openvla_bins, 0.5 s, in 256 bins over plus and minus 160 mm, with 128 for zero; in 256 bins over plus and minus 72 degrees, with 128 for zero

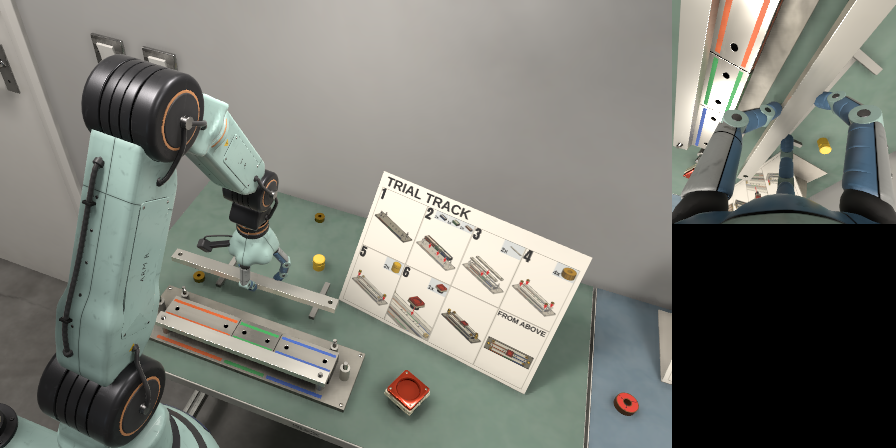R -163 114 1153, -7 71 70, 33 -65 69, 50, tips 0 -11 147, 36 25 147, -36 26 147. Base. Camera 1011, 6 -70 -71

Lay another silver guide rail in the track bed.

137 158 104 128 129 129 64 128 128 128 128 128 128 128 128 128 128 128 128
